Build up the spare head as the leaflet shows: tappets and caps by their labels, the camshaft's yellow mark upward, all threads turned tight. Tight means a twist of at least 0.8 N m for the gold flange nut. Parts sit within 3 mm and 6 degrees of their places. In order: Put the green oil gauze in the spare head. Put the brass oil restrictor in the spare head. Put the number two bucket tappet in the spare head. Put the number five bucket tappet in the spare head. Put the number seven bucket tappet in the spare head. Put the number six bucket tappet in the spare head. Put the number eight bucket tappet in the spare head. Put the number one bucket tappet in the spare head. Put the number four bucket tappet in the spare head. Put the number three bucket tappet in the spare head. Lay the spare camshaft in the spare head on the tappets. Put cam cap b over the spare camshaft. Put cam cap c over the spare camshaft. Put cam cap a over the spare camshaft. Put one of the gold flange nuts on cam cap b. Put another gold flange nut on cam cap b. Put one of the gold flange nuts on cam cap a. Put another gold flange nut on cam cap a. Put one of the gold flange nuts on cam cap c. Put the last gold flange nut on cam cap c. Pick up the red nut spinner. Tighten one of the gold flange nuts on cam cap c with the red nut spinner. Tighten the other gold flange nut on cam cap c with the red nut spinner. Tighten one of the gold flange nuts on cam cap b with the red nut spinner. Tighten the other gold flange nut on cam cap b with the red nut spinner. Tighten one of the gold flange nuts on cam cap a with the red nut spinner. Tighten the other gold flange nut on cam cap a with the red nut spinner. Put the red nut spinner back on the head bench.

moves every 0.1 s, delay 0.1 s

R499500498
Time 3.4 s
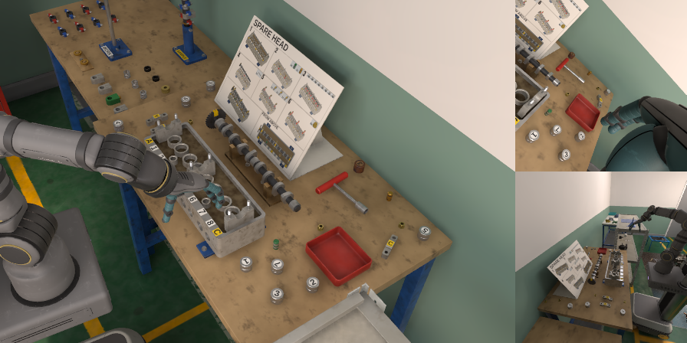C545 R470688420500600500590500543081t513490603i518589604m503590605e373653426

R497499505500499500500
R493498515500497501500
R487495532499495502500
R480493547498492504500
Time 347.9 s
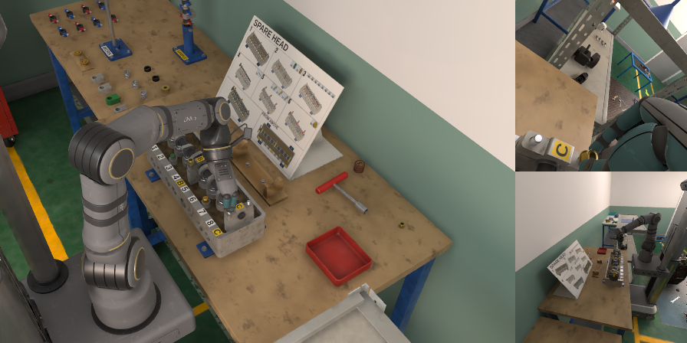C545 R485729456500600500521500402002t513528605i514549605m506538553e435654421

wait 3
R501500500t501506498i501495498
Rt499500500i500499500
Rt500499500i500501500
Rt500498500i500501500
Rt501498500i500502500
Rt500497500i499503500
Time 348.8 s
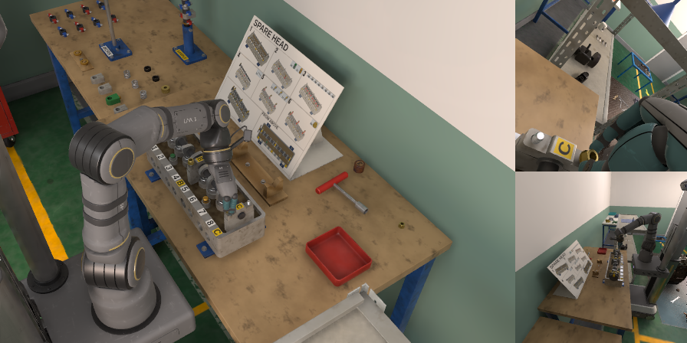C545 R485730456500600500521500402005t513526605i514551606m506538553e435654421

Rt500492500i499509500m500499503
Rt499488500i499513500m500498504
Rt500487500i500515500m500499506
Ri500510500m500500505
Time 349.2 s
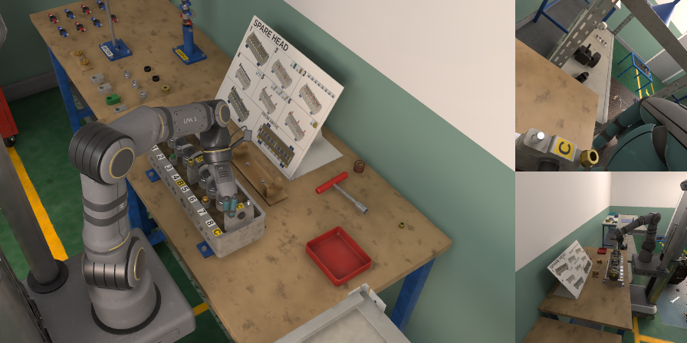C545 R485730456500600500521500402021t513516605i513563606m506536557e435654421

Rt500495500m500501505
hold
hold
hold
hold
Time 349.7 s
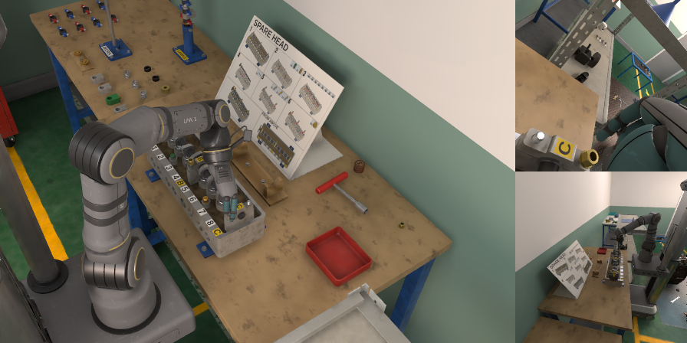C545 R485730456500600500521500402029t513511605i513568606m506537562e435654421

Rm500500501
R501495500
R501486500
R510479500501497498500
R525475502501493496500
R543479503502488494500
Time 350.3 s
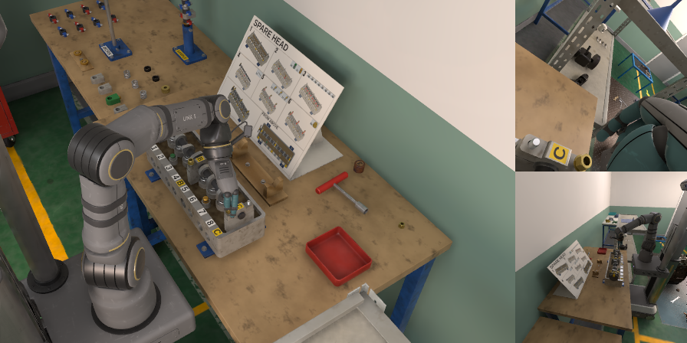C545 R487725456502600501524501403029t513511605i513568606m506537563e435654419

R558488505502485493500
R567499506503483492500
R572507506504483491500
R573512506504482491500
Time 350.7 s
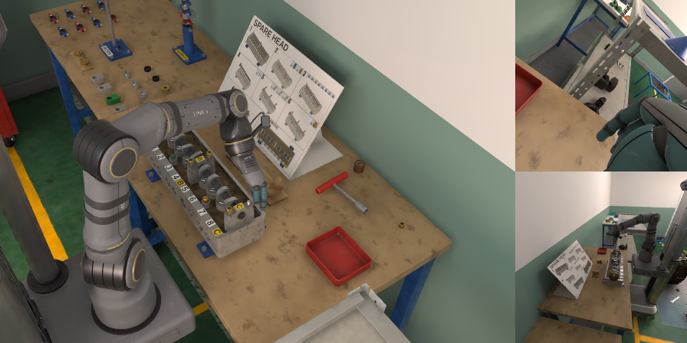C545 R507723457508600504539501408029t513511605i513568606m506537563e437655424

R573516507505482490500
R573518507505482491500
R573520507506482491500
R573522507506482491500
